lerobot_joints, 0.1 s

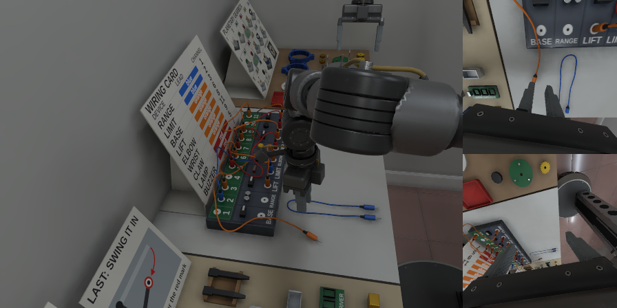R joints 143 75 -130 122 -74 34 51, 381 -391 244, 0 42 -91, -100 0 0, 100. L joints 106 18 -118 104 -66 14 -20, 492 154 104, -8 2 -100, -24 -97 0, 22. Torso joints 710. Base. Camera 469 762 739, 23 -75 -63, -97 -23 -8
{"right_j1.pos": 142.9, "right_j2.pos": 75.0, "right_j3.pos": -129.9, "right_j4.pos": 122.5, "right_j5.pos": -73.6, "right_j6.pos": 33.9, "right_j7.pos": 51.0, "right_grip.pos": 91, "left_j1.pos": 106.0, "left_j2.pos": 17.9, "left_j3.pos": -118.0, "left_j4.pos": 103.7, "left_j5.pos": -65.8, "left_j6.pos": 14.1, "left_j7.pos": -20.1, "left_grip.pos": 20, "t1.pos": 710.1, "forward.pos": 0.0, "left.pos": 0.0, "turn_left.pos": 0.0}

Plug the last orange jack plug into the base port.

{"right_j1.pos": 142.9, "right_j2.pos": 75.0, "right_j3.pos": -129.9, "right_j4.pos": 122.5, "right_j5.pos": -73.6, "right_j6.pos": 33.9, "right_j7.pos": 51.0, "right_grip.pos": 91, "left_j1.pos": 103.5, "left_j2.pos": 17.3, "left_j3.pos": -120.1, "left_j4.pos": 101.6, "left_j5.pos": -66.4, "left_j6.pos": 17.2, "left_j7.pos": -25.3, "left_grip.pos": 20, "t1.pos": 710.3, "forward.pos": 0.1, "left.pos": 0.0, "turn_left.pos": 0.0}
